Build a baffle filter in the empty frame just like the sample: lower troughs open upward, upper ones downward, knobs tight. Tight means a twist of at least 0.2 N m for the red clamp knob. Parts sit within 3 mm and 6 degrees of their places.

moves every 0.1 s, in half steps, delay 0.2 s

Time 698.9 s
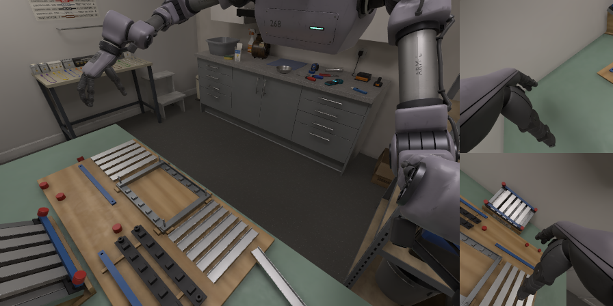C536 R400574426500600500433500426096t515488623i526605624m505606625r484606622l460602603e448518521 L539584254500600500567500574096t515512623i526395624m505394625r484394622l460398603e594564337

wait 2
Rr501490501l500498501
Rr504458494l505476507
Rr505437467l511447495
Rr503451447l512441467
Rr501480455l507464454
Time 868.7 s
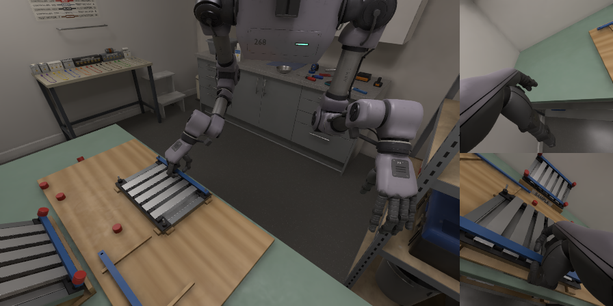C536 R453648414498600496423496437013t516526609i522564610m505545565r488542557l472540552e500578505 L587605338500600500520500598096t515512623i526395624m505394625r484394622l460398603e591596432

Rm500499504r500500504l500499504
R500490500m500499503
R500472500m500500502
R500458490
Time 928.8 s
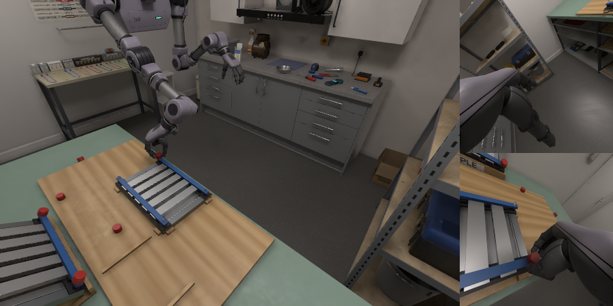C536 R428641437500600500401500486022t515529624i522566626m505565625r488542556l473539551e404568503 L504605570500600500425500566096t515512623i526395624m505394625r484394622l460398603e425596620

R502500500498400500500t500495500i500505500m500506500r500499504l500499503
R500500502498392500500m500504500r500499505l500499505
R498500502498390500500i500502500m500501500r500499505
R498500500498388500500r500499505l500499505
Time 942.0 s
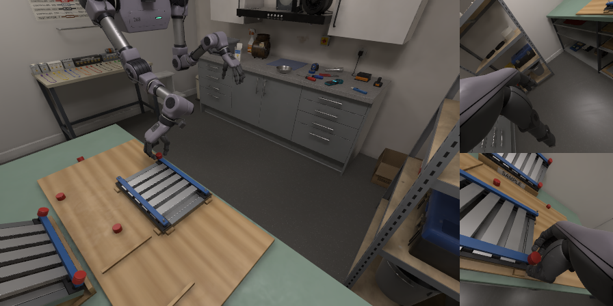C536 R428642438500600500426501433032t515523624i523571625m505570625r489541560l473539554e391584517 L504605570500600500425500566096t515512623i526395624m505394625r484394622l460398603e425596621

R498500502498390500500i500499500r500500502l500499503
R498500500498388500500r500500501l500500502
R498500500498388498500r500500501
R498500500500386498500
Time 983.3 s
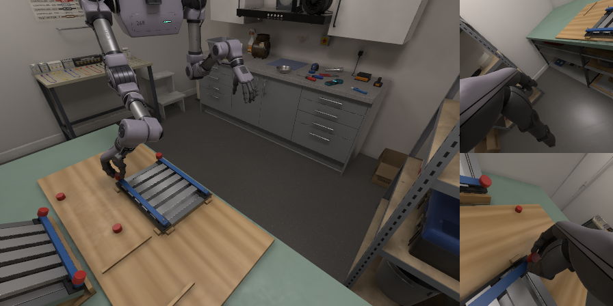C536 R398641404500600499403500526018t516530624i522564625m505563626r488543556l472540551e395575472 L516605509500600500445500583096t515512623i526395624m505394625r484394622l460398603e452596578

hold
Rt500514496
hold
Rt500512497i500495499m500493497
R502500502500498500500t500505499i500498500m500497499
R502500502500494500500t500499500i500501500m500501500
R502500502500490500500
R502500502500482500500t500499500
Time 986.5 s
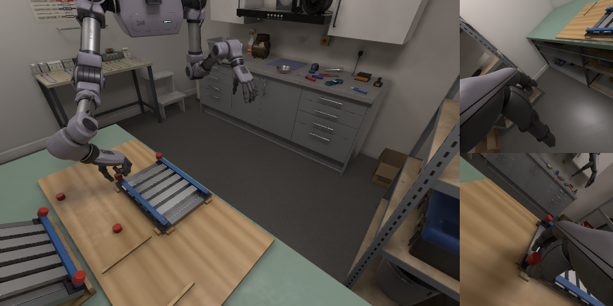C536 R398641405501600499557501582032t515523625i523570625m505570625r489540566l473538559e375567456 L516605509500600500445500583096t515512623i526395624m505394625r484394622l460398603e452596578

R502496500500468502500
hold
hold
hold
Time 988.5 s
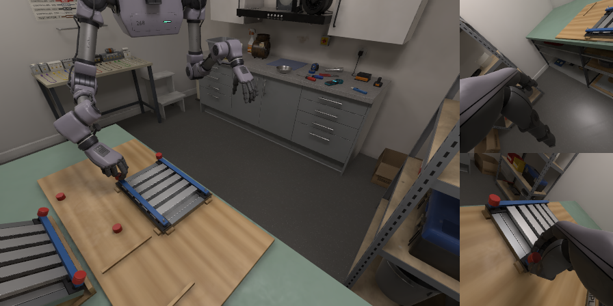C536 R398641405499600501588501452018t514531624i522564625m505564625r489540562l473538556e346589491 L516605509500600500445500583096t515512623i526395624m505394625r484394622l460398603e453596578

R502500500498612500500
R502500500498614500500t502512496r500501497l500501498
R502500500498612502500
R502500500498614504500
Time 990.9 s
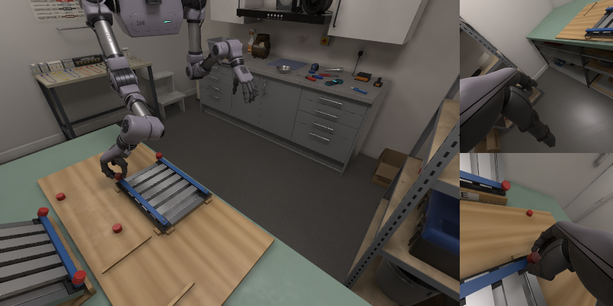C536 R399641405500600500401500483024t516528624i522568625m505566626r488542556l472539551e391583483 L516605509500600500445500583096t515512623i526395624m505394625r484394622l460398603e453596578

R500500502498390502500i500503501r500499505l500499505
R500500502498388500500i500499500r500499506l500499505
R498500502500388500500m500500501l500499504
R498498500500390500500i500498500r500500503
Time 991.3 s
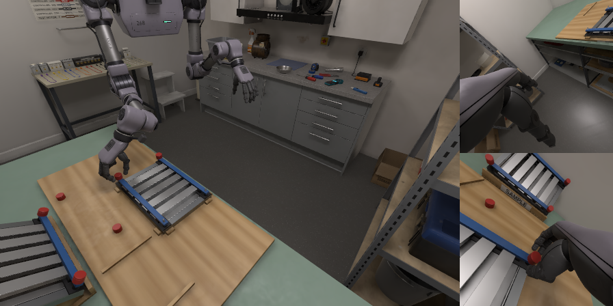C536 R399641405500600500438500422033t515524624i523572626m505571625r489541562l473538556e382591497 L516605509500600500445500583096t515512623i526395624m505394625r484394622l460398603e453596578

R498498500498388498500m500499500
R498498500498388498500r500500501l500500501
R498498500500388498500
R498498498502388498500
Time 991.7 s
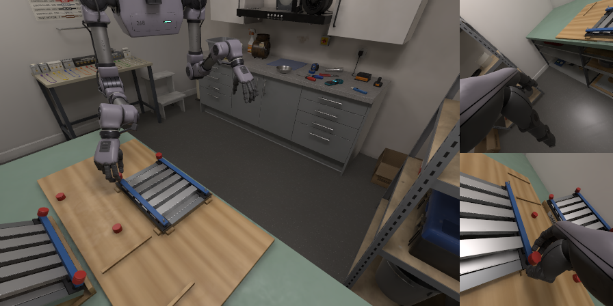C536 R399641406499600500527500404031t515524624i523570625m505570625r489540566l473537559e359594503 L516605509500600500445500583096t515512623i526395624m505394625r484394622l460398603e453596578

R498500498502388498500
R498498498502388498500
R498496498502390498500
R498496496502390498500
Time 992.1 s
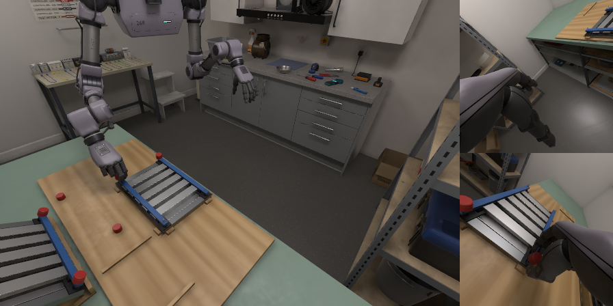C536 R398642406498600499590501456031t515524624i523570625m505570625r489540566l473537559e346588489 L516605509500600500445500583096t515512623i526395624m505394625r484394622l460398603e453596578

R500498496502386498500
R500498496502388498500
R500498496502390500500
R502496498504392502500
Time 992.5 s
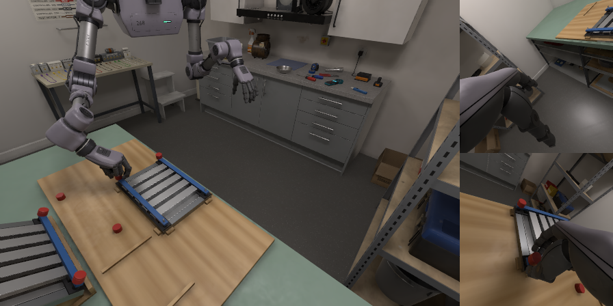C536 R398642405500600498593501537031t515524624i523570625m505570625r489540566l473537559e356580470 L516605509500600500445500583096t515512623i526395624m505394625r484394622l460398603e452596578

R504494500504416502500
R502496502502438502500
R498498502502450502500
R500498500502454502500
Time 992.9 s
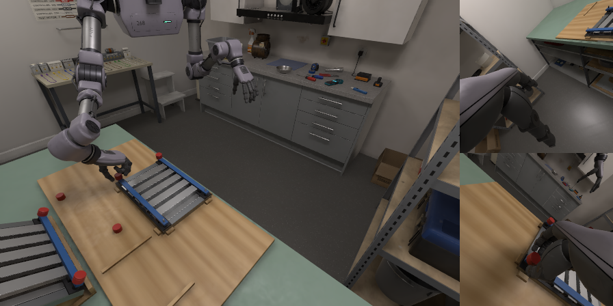C536 R398642405501600499552501585031t515524624i523570625m505570625r489540566l473537559e376567456 L516605509500600500445500583096t515512623i526395624m505394625r484394622l460398603e452596578

R504496498500470502500
R502496500500488502500
hold
hold
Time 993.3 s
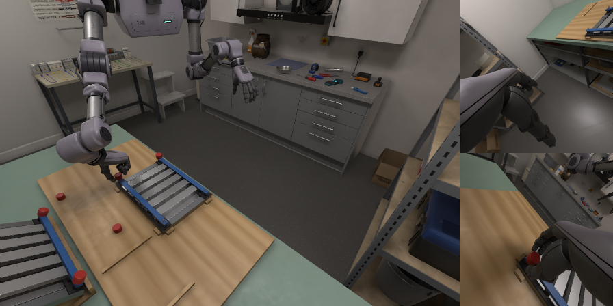C536 R398641405500600499532501595031t515524624i523570625m505570625r489540566l473537559e384557450 L516605509500600500445500583096t515512623i526395624m505394625r484394622l460398603e452596578

hold
hold
R500500500500506500500t500503500i500496500m500497500e490518508
R500500500500516500500t500505500i499495500m500495500
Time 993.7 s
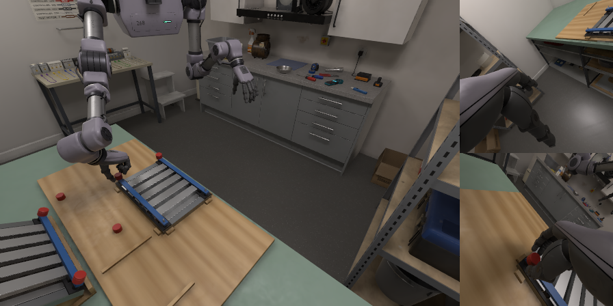C536 R398641405500600499532501595031t515524624i523570625m505570625r489540566l473537559e385556450 L516605509500600500445500583096t515512623i526395624m505394625r484394622l460398603e453596578

R498502502500538500500t500505500i499494500
R498502502500560500500t500505500i499494500m500495500
R496502502500572498500t500499500i499494500m500495500
R498502500500586498500i500500499m500495500
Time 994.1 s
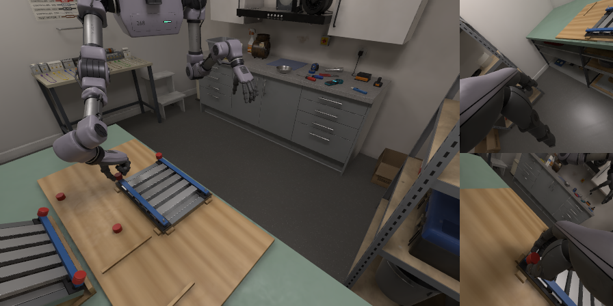C536 R398641405499600499556501583022t515528625i522564626m505565625r489540566l473537559e375568457 L516605509500600500445500583096t515512623i526395624m505394625r484394622l460398603e453596578

R500500500498604498500t501506499i500497499m500498499
R500498500498612498500t501512497i500494498m500496498r500500497l500500498
R500500502500612496500t501516496i499491498m500494497
R500500500498610496500m500493497r500500497l500500497
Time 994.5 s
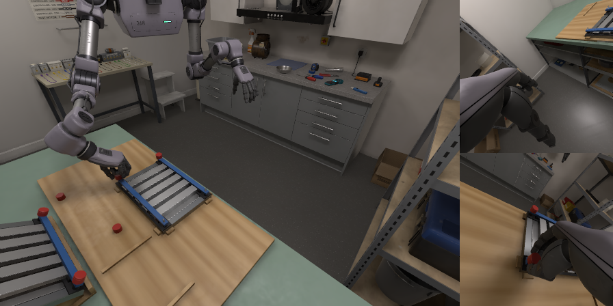C536 R398641405498600499594502535020t515528625i522563625m505564626r489540566l473537559e359578468 L516605509500600500445500583096t515512623i526395624m505394625r484394622l460398603e453596578

R500500500498612498500r500500497
R500500500498616498500t503514496l500500498
R500500500496612498500t503513496m500492496r500500497l500500498
R500500500496610500500
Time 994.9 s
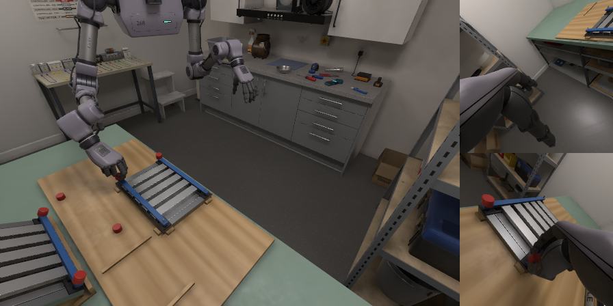C536 R399641405499600501583501444018t514530624i522562626m505564626r489540561l473537556e346589491 L516605509500600500445500583096t515512623i526395624m505394625r484394622l460398603e453596578

R500500500498610500500i499491497r500501497l500501498
R500500500498614500500
R500500500498614502500r500501498l500501498
R500500500500612502500
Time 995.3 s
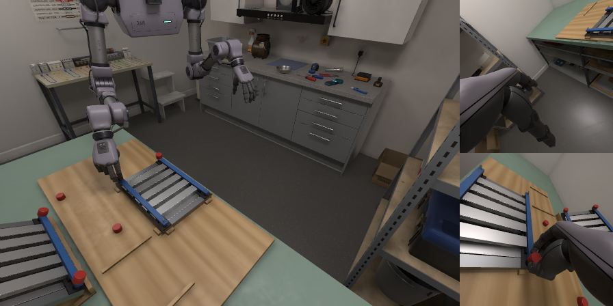C536 R399641405501600500515500401018t515531624i522563626m505565625r488541558l473538553e361595504 L516605509500600500445500583096t515512623i526395624m505394625r484394622l460398603e452596578

R500500500500612502500
R500500500500612504500t501511497r500501499l500501499
R500500500500612504500
R500500500500614502500
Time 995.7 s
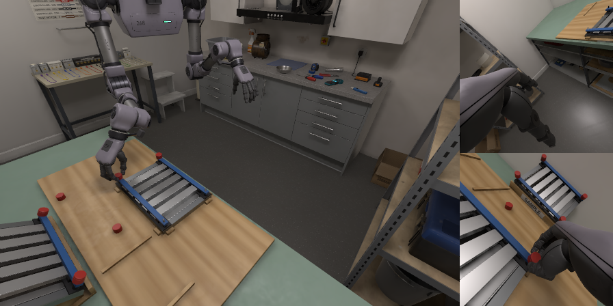C536 R399641405501600500437500423018t516531624i522563626m505564625r488542556l473539552e379592499 L516605509500600500445500583096t515512623i526395624m505394625r484394622l460398603e452596578

R500500502502612502500
R500500502502608502500
R500498502502604500500
R500498504502566500500
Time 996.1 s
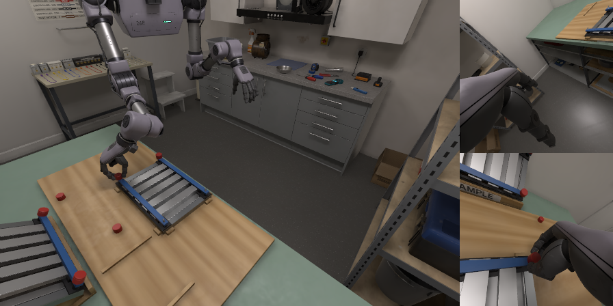C536 R399641404500600498400500496018t516530624i522563626m505564625r488542556l472540551e392581481 L516605509500600500445500583096t515512623i526395624m505394625r484394622l460398603e452596578

R502498504502524502500i499490497m500493498r500501500l500501499
R502498504
hold
R500500502500500500500
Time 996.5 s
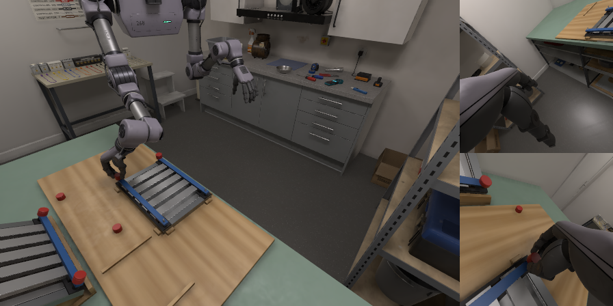C536 R398641404499600498403500526018t516530624i522563626m505563625r488543556l472540551e395575473 L516605509500600500445500583096t515512623i526395624m505394625r484394622l460398603e452596578

Rt499513496m500495498
hold
hold
R502500502502496500500t500512497i499492497
R504500502502492498500t500505499i500496499m500498499
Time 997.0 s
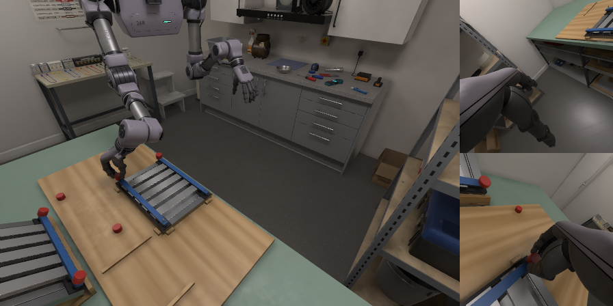C536 R398641404499600498404500526018t515529624i522562626m505563625r488543556l472540551e395575473 L516605509500600500445500583096t515512623i526395624m505394625r484394622l460398603e453596578

R504500502502488498500t500499500i500501500m500501500
R502500502502476500500
R504500502502442500500m500501500
R504502502500408500500t500499500i500500499
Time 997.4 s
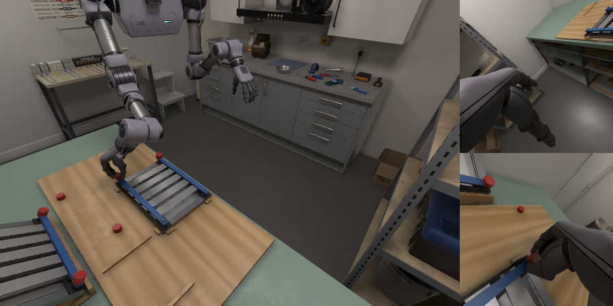C536 R398641404500600499402500520021t516528624i522564626m505564625r488543556l472540551e395576473 L516605509500600500445500583096t515512623i526395624m505394625r484394622l460398603e453596578

R502502502498392500500t500498500i500500499m500502500
R502500502498386500500t500495500i500504500m500506500r500499501l500499501
R502498500498388502500i500505500r500499505l500499504
R500500500498386502500m500503500r500499505l500499504
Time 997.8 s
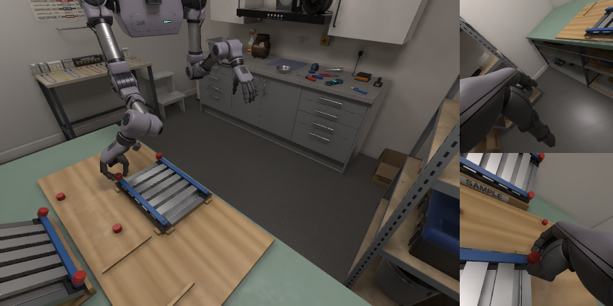C536 R399641405501600500416501446027t516526624i522568626m505567625r488543556l472540551e385589493 L516605509500600500445500583096t515512623i526395624m505394625r484394622l460398603e453596578

R498500502500386500500i500501500r500499505l500499505
R496498500500386500500i500499500r500499505l500499504
R498498498498388500500r500498504l500499504
R498498500498386498500r500499503
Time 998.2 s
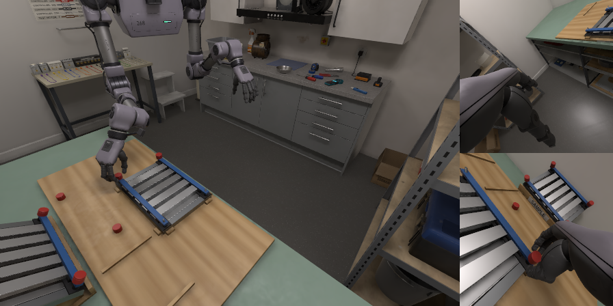C536 R399642406499600501484501401032t516523624i523571626m505570625r489541563l473539557e369595504 L516605509500600500445500583096t515512623i526395624m505394625r484394622l460398603e453596578

R498498500500388498500
R498498498500386498500t499500500
R498498498500388498500
R498498498502386498500
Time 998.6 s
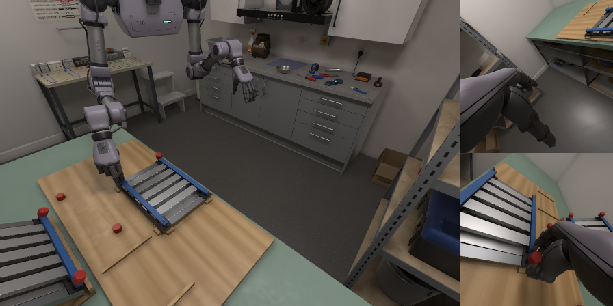C536 R399642406498600500555501416032t516523624i523570626m505570625r489540566l473538559e355594501 L516605509500600500445500583096t515512623i526395624m505394625r484394622l460398603e453596578

R498498496502386498500
R498496494502388498500
R498496496502388498500
R500496496502388500500
